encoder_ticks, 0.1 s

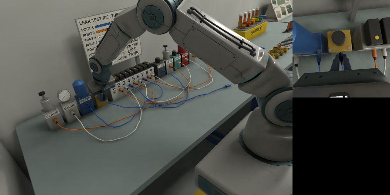R joints -33 47 -20 83 8 29 18, 707 203 907, 41 -3 -91, -5 -100 1, 11. Torso joints 510. Base. Camera -41 506 1353, 68 -51 -52, -65 -75 -12
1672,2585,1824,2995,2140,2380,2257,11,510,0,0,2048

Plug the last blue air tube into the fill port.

1673,2584,1825,2997,2140,2365,2255,1,510,0,0,2048
